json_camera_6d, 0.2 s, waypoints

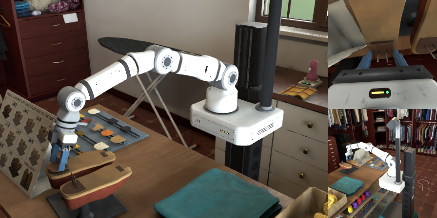R -353 179 1210, -26 94 21, 59 33 -74, 59. Base. Camera 806, -2 -91 -41
{"arm": {"position": [-0.353, 0.179, 1.210], "rotation": [0.766, 0.072, 0.638, 0.586, 0.327, -0.741], "gripper": 0.059}, "base": [0.000, 0.000, 0.000]}

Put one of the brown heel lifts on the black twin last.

{"arm": {"position": [-0.353, 0.184, 1.212], "rotation": [0.767, 0.072, 0.638, 0.586, 0.327, -0.741], "gripper": 0.049}, "base": [0.000, 0.000, 0.000]}
